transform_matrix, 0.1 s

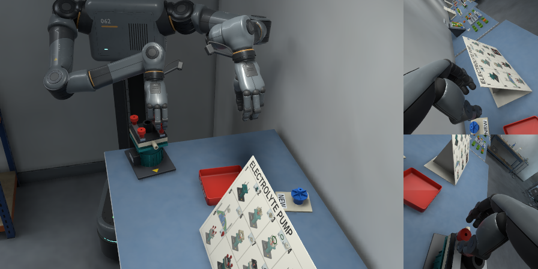R 453 151 195, 0 1 -100, 100 8 0, 41, tips 21 18 124, 26 75 125, 6 75 125, -13 40 67. L 654 401 367, -1 1 -100, -94 -34 1, 33, tips 16 -22 124, 26 -72 125, 6 -72 125, -13 -41 67. Base. Camera 1760 263 1066, -82 2 -58, 0 100 2
right matrix: -0.084 0.996 -0.004 0.453 0.996 0.084 0.006 0.151 0.006 -0.003 -1.000 0.195; gripper: 0.041; thumb: 0.021 0.018 0.124; index: 0.026 0.075 0.125; middle: 0.006 0.075 0.125; ring: -0.013 0.040 0.067
left matrix: 0.343 -0.939 -0.008 0.654 -0.939 -0.343 0.005 0.401 -0.008 0.006 -1.000 0.367; gripper: 0.033; thumb: 0.016 -0.022 0.124; index: 0.026 -0.072 0.125; middle: 0.006 -0.072 0.125; ring: -0.013 -0.041 0.067
base: 0.000 0.000 0.000

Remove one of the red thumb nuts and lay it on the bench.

right matrix: -0.063 0.998 -0.008 0.453 0.998 0.063 -0.004 0.150 -0.003 -0.009 -1.000 0.195; thumb: 0.017 0.018 0.123; index: 0.026 0.076 0.125; middle: 0.006 0.075 0.124; ring: -0.013 0.041 0.067
left matrix: 0.343 -0.939 -0.008 0.654 -0.939 -0.343 0.006 0.400 -0.008 0.006 -1.000 0.367; gripper: 0.034; thumb: 0.017 -0.022 0.124; index: 0.025 -0.072 0.125
